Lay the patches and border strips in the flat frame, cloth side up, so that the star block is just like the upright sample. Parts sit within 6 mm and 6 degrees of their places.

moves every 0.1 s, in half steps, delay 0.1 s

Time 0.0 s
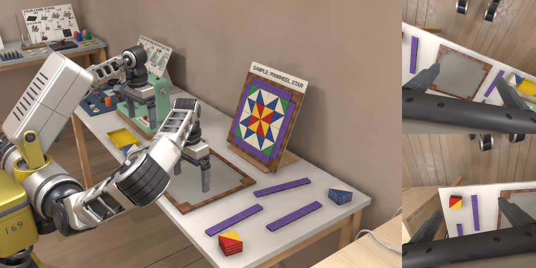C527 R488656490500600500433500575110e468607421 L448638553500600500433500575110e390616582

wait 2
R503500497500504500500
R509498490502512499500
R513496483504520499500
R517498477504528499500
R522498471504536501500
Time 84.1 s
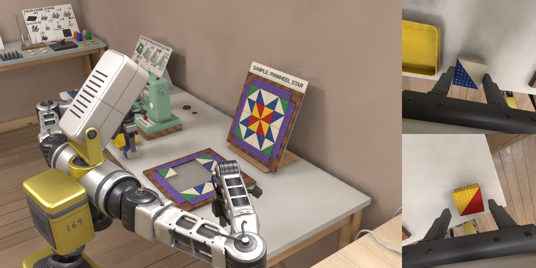C527 R513702486500600500534500406074e519654415 L418706632500600500549500413055e351650605

L511478488500510500500
L529478469500526500500
L547484448501542502500
L570492423500560500500
L587498404498574501500e570486520
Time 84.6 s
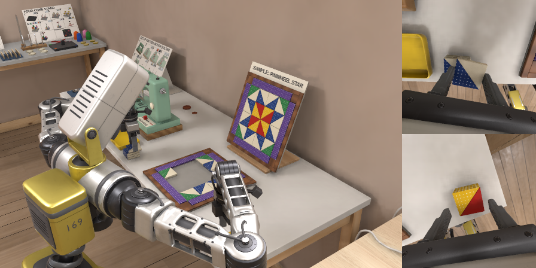C527 R513702486500600500534500406074e519654415 L424702625500600500531500405055e354649607

L595502395498582501500e585480519
L599502394499584498500
L597508394499584498500
L595516395500584500500
L587522404500576500500
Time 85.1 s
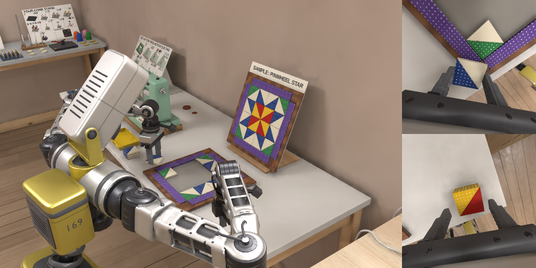C527 R513702486500600500534500406074e519654415 L452703594500600500448500414055e386646611

L575522419497564499500
L552518444497546499500
L531512466499526498500
L514506485499512498500
hold
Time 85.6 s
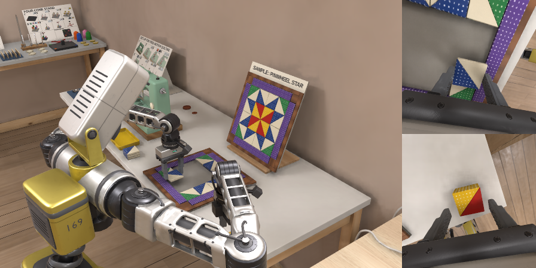C527 R513702486500600500534500406074e519654415 L468708577500600500416500446055e403648608

hold
hold
hold
R504510501500498500500 L501508502
R508520499 L501514502
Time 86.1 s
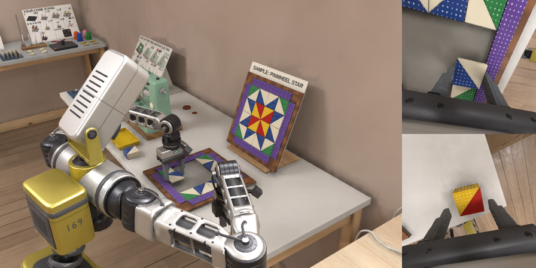C527 R514703487500600500535500406074e519654415 L468709577500600499415500447055e403649608

R508520499 L498514501
R502516499 L496508501
R500510500 L496504501
R500504500
hold
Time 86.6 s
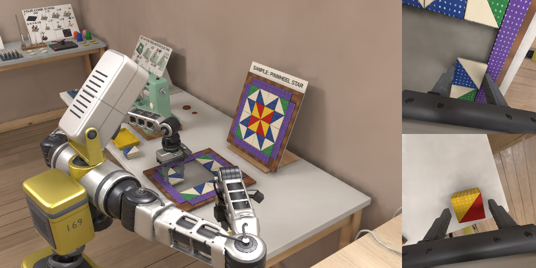C527 R515706486500600500535500406074e518655415 L467711577500600499415500447055e402650608

R500500500500500500475 L500500500500498500519
hold
hold
hold
hold
R500500500500500500493
R500500500500500500504
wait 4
R499488504 L499476503
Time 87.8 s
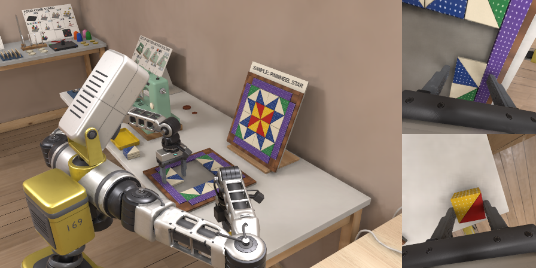C527 R515706486500600500535500406055e518655415 L467711577500600499416500446074e402650608

R498478513 L496454506e492472501
R495478534502498499500 L484454516500502500500
R489484559500496500500 L472468529
R486492587500494500500 L461484545
R482498612500492500500e547510623 L448496558500502500500
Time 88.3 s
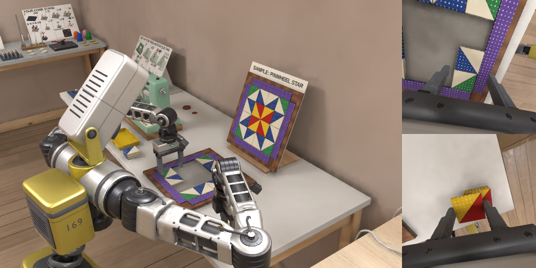C527 R513702496500600500537500407055e526656429 L463701582500600500415500447074e394645610

R478500626500492500500 L436502571
R478500632502492499500 L426502581501502502500
R479500634502492499500 L422500586501504502500
R477502635502492499500 L420500587e411502493
R477506635502492499500 L420502587500502500500
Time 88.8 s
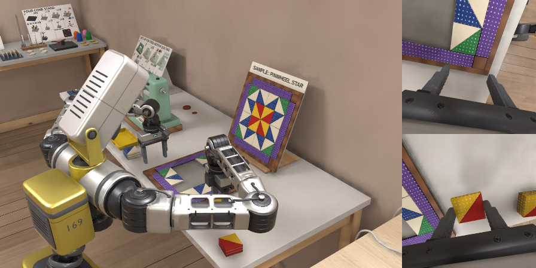C527 R508702528500600499544500410055e531658461 L446701601500600500414500449074e374647611

R479510634502492499500 L422504586500502500500
R479514634502492499500 L426508581501504502500
R480518630504492499500 L435510574
R484520613504492499500 L447510561
R487518591502494499500 L457508547502502499500
